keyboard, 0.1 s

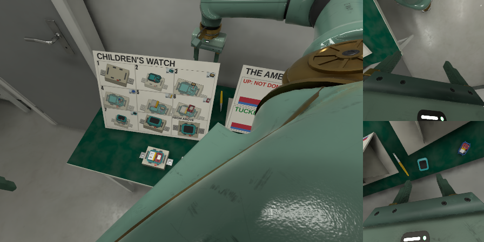R 93 457 544, 0 100 0, -93 0 36, 64. L -418 391 29, 0 100 0, -70 0 -72, 110. Base. Camera 629, 0 86 52, 100 0 0

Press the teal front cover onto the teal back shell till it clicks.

R> f16
